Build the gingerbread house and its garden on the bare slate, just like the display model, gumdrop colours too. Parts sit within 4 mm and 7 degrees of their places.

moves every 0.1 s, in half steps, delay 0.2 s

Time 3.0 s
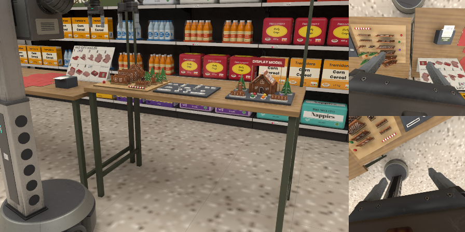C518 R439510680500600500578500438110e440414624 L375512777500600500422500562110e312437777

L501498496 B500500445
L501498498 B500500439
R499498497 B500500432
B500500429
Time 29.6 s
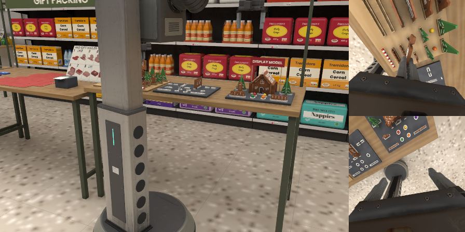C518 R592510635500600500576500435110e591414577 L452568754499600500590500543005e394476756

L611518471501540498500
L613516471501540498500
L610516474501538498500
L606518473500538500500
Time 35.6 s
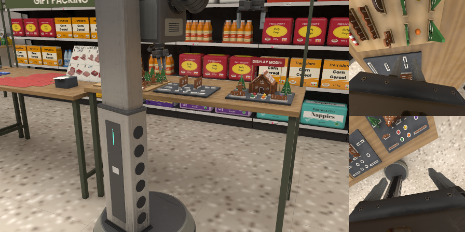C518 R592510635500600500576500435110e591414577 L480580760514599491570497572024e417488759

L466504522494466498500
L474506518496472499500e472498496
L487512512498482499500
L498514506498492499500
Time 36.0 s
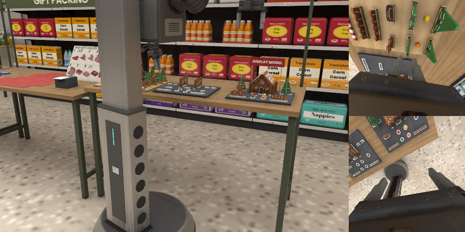C518 R592510635500600500576500435110e591414577 L473580765518598491548499587024e407489758

hold
L501504498500498500500
hold
hold
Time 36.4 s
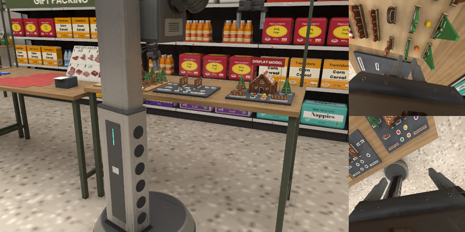C518 R592510635500600500576500435110e591414577 L472583766519598491543500590024e405490758

hold
L503510499
L505522498
L506532496
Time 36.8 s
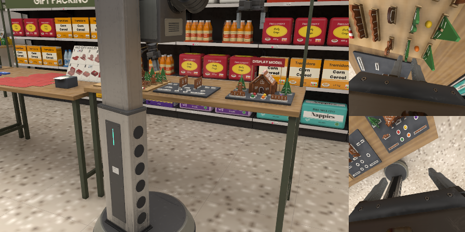C518 R592510635500600500576500435110e591414577 L472583766519598491542500591024e405490758

L506536496
L506534496
L503526497
L501514498
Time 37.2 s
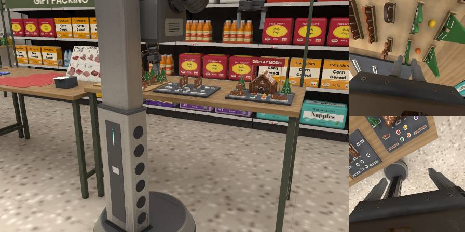C518 R592510635500600500576500435110e591414577 L473589765519598491543500591024e407493758

hold
hold
L500500500500500500476
hold
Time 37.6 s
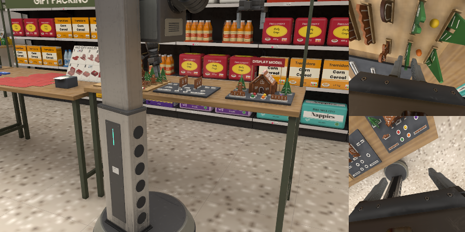C518 R592510635500600500576500435110e591414577 L474592765519598491543500590024e408495758

hold
hold
hold
hold
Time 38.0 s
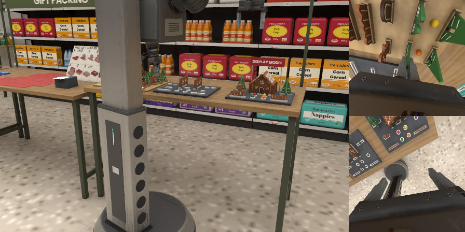C518 R592510635500600500576500435110e591414577 L474592765519598491543500590006e409495758

L501482498
L501466498
L501458498
L501460496
L509456493
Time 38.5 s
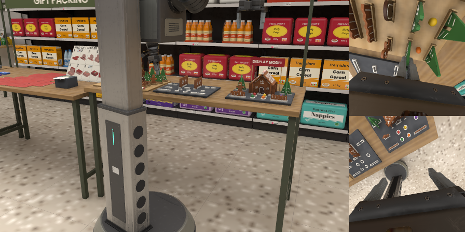C518 R592510635500600500576500435110e591414577 L474588765519598491542500591005e408494758

L521452489
L548452473e531472507
L575454459
L592462449
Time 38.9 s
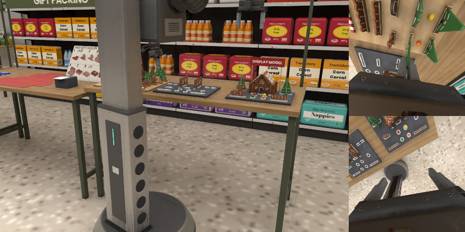C518 R592510635500600500576500435110e591414577 L477578763519598491542500591005e407489758

L597470446
L597480444
L599484445
L602488444
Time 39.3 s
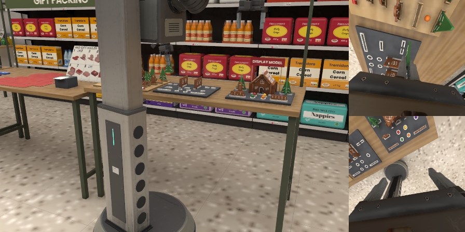C518 R593510635500600500576500435110e591414577 L495571753518598491543500590005e422486760

L602490444
L601490446e603494474
L603490446e604492468
L601492446e602496461
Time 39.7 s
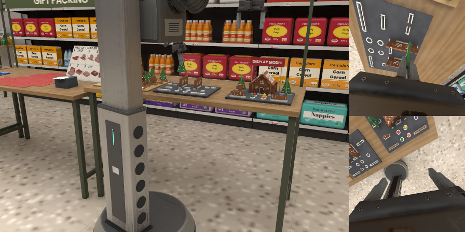C518 R592510635500600500576500435110e591414577 L516569741518598491543500591005e443487757

L597494444e595498456
L599498445
L597506444
L590526446
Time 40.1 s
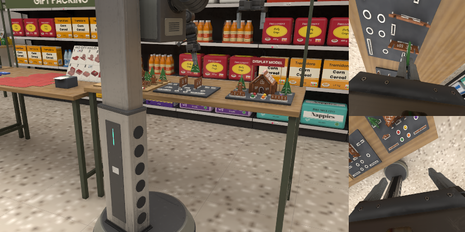C518 R592510635500600500576500435110e591414577 L537568730518598491543500590005e465486749

L579546454
L556558470
L532560484
L510552495
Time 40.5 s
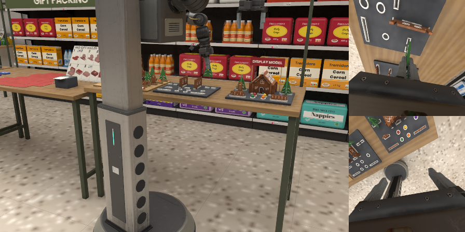C518 R593510635500600500576500435110e591414577 L555574719518598491543501590005e483489736

L500544500
L497534503
L498528499
L498516499
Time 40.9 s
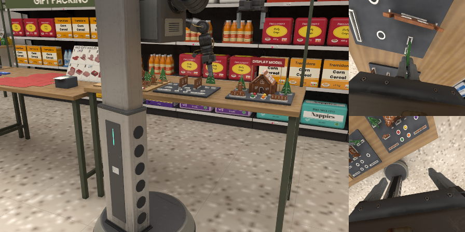C518 R592510635500600500576500435110e591414577 L558584718518598491543500590005e488496730

L498506499
hold
hold
hold
hold
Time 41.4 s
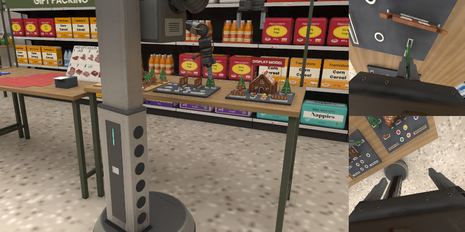C518 R593510635500600500576500435110e591414577 L558587718519598491543500590005e488498729

L502504501
L501508503
L500512500
L500510500
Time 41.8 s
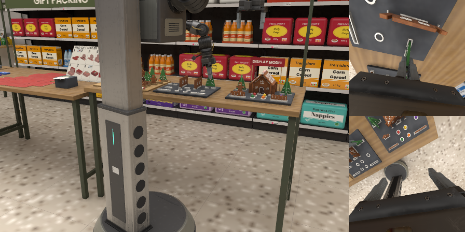C518 R592510635500600500576500435110e591414577 L558587718519598491543500590005e488498729

L500510500
L500510500
L498508499
L498506499
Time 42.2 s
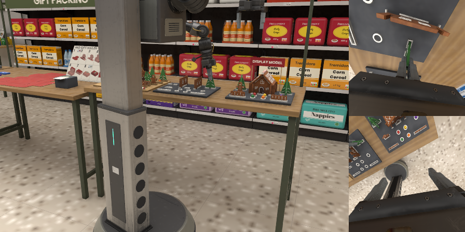C518 R592510635500600500576500435110e591414577 L558590718519598491543500590005e488500728

hold
hold
hold
L500500500500502500515
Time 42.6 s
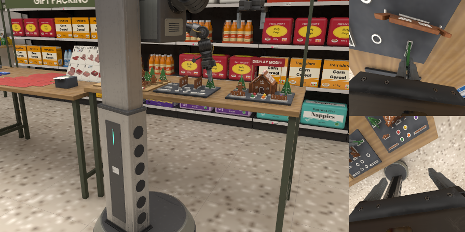C518 R592510635500600500576500435110e591414577 L558591718519598491543500590005e488501728

hold
L500500500500500500500
hold
hold
hold
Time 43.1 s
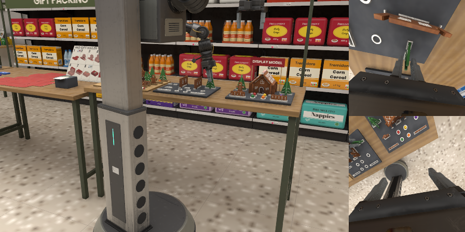C518 R592510635500600500576500435110e591414577 L558591718519598491543500590020e488501728

L496484500
L493466502500500500504
L492456505e490468520
L489458507e490468520
L479468516501500503500
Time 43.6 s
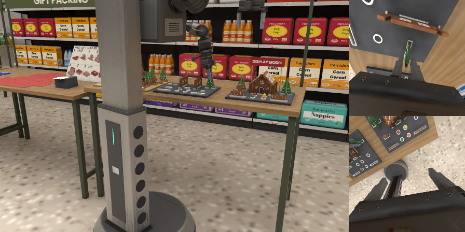C518 R593510635500600500576500435110e591414577 L557588718519598491543500590020e487499729

L466480528502500507500
L443484551505500510500
L424484568506500513500
L411486578506500513500
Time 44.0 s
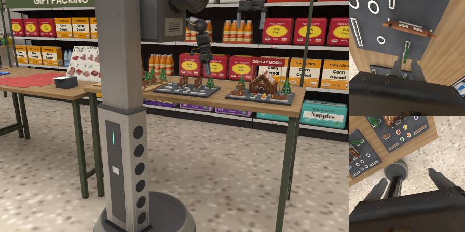C518 R592510635500600500576500435110e591414577 L553581721517598492543500590024e484494734

L408490575505500515500
L406492576507500515500e448472538
L406494574507500515500e453458534
L405492578507500515500e454458532
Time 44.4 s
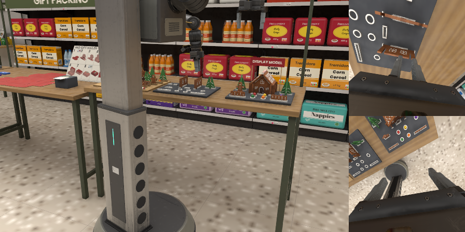C518 R592510635500600500576500435110e591414577 L536578736508600496543500590024e474490743

L403490579507500515500e453460529
L404492580507500515500e453466523
L404494580507500515500e456476522
Re500498500 L406494576505500515500e454484519
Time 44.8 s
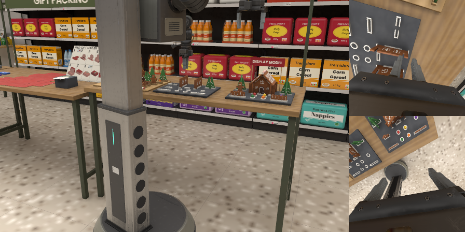C518 R593510635500600500576500435110e591414577 L517577752497600502543500590024e464482750

L406494574507500515500e457490518
L409494573508500514500e458488516
L415500569506500513500e465492513
L434500559505500510500e476496508
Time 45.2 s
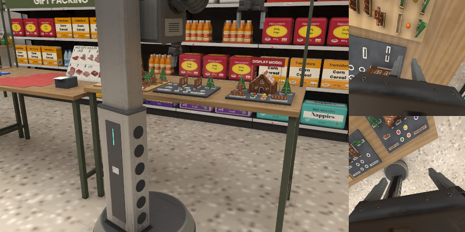C518 R592510635500600500576500435110e591414577 L497575769487599506543500590024e454478754

L451506541505500510500
L475512523
L492514510
L499510502
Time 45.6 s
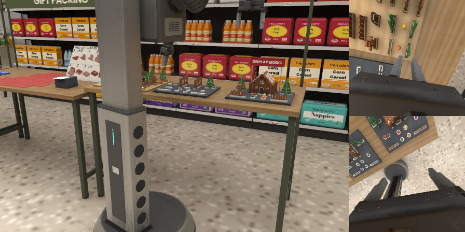C518 R592510635500600500576500435110e591414577 L482576781480597510543500590024e448477756

L500502500502500501500
L501500498
hold
hold
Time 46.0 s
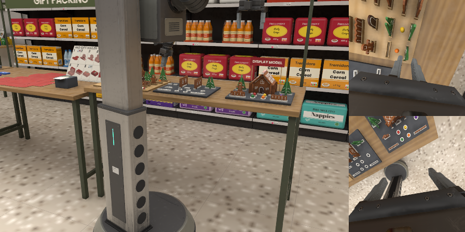C518 R593510635500600500576500435110e591414577 L481578782478597510543500590024e448479756

L500506500
L499514502
L499522502
L497526503
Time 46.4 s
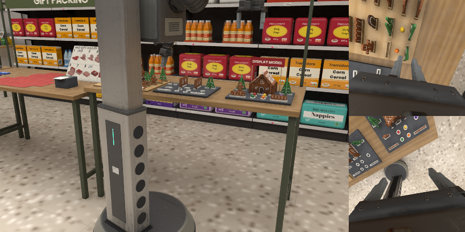C518 R592510635500600500576500435110e591414577 L481578782478597511543500590024e449479756

L495522502
L497514503
L497508501
hold
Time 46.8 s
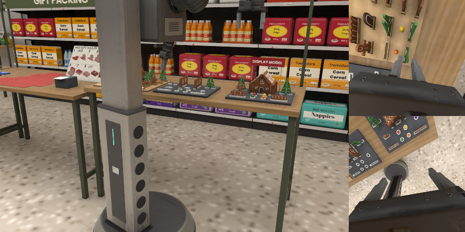C518 R592510635500600500576500435110e591414577 L481583782478597511543500590024e450482756

hold
L501500498500500500476
hold
hold
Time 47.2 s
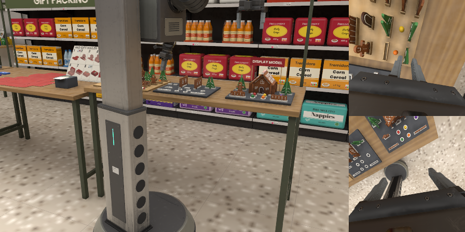C518 R592510635500600500576500435110e591414577 L481584782478597511543500590024e449483756

hold
hold
hold
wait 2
L499484502
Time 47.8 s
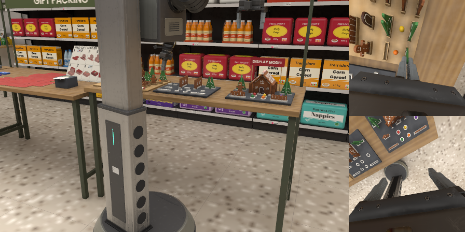C518 R592510635500600500576500435110e591414577 L481584782478597511543500590005e450483756

L499466502
L502446501500506500500
L507436494500516500500
L522436480500526500500
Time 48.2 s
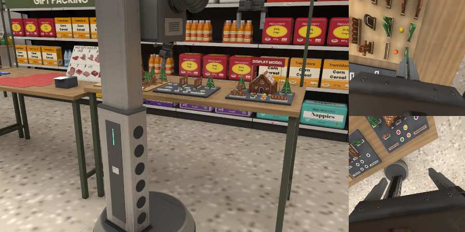C518 R592510635500600500576500435110e591414577 L481580783478597511543500590005e449481756

L539446463499532502500e515456495
L556460452499538502500e532464488
L564472447500538500500e540470485
L569480440498540499500
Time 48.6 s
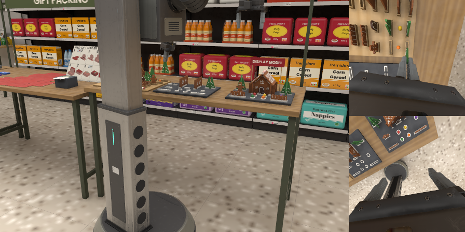C518 R592510635500600500576500435110e591414577 L486567777481597515560500580005e448472756

L571484441498540499500
L571490441500540500500
L573490442500540500500
L575492442500540500500
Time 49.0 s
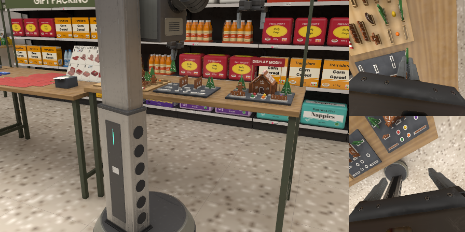C518 R592510635500600500576500435110e591414577 L501564766486597519580500559005e457467753

L575492442500540500500
L573492440500540500500e556488465
L572492439500538500500e554486463
L572492437500540500500
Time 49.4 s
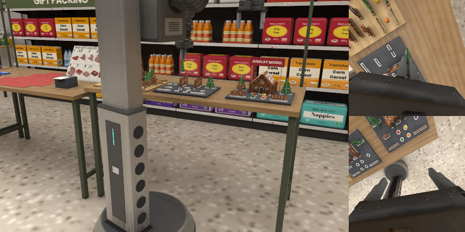C518 R592510635500600500576500435110e591414577 L516562753492597523594500534005e469466747

L575494436499540497500
L575494436499538497500
L575494436500540500500
L573492440500540500500
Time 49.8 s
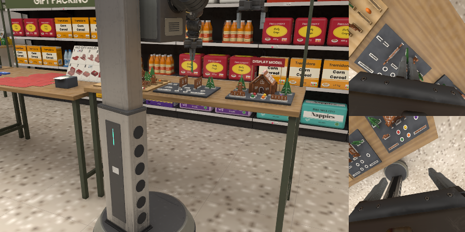C518 R592510635500600500576500435110e591414577 L531561740499597524600500506005e480464738

L573492440500540500500
L569494440500538500500e545494448
L566498441501536498500e543496448
L553502456501530498500
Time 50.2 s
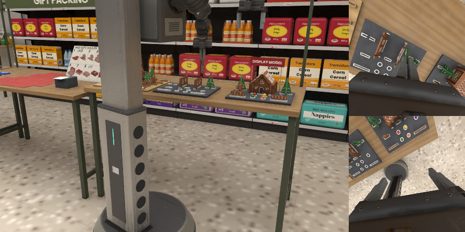C518 R593510635500600500576500435110e591414577 L547559727505597523597500477005e491464728

L540506468501522498500
L521512484500514500500
L508516495
L500512500500502500500
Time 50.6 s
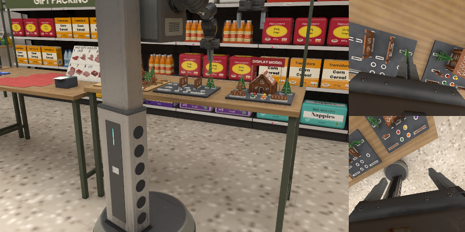C518 R593510635500600500576500435110e591414577 L557560719510597522591500459005e498464719

hold
hold
hold
L499510502
L500524504
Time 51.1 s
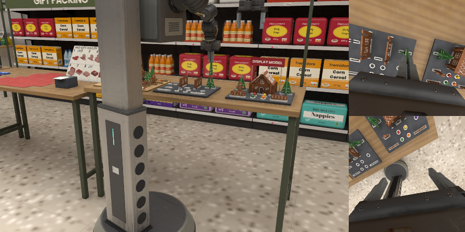C518 R592510635500600500576500435110e591414577 L557562718510597522590500457005e499465718

L501536503
L502538501
L501536498
L501530498
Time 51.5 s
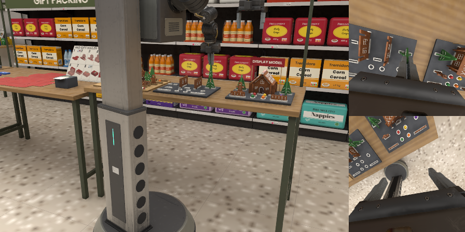C518 R592510635500600500576500435110e591414577 L558566719510597522590500457005e499469718

L499526497
L498522499
Re501500498 L500524500e499526504
L499526502e499534504
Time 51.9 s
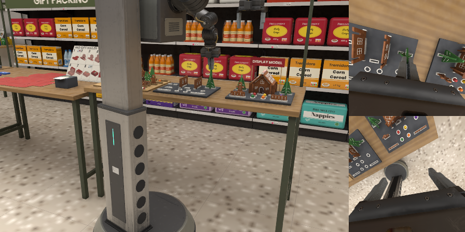C518 R592510635500600500576500435110e591414577 L558573719510597522590500457005e500474717

L499528502e494536504
L497532501e495536502
L500528500e498534499
L500522500e499522497
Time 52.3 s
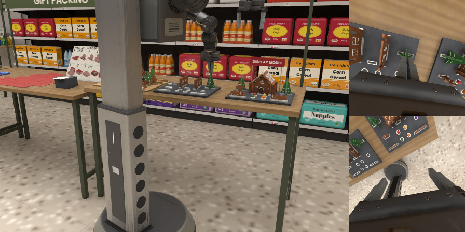C518 R592510635500600500576500435110e591414577 L558578719510597522590500457005e500480718

L500512500
hold
hold
hold
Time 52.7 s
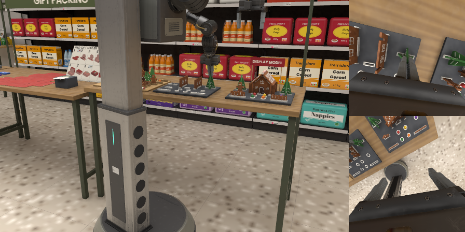C518 R592510635500600500576500435110e591414577 L558583719510597522590500457005e500485717

L500500500500500500515
hold
hold
hold
hold
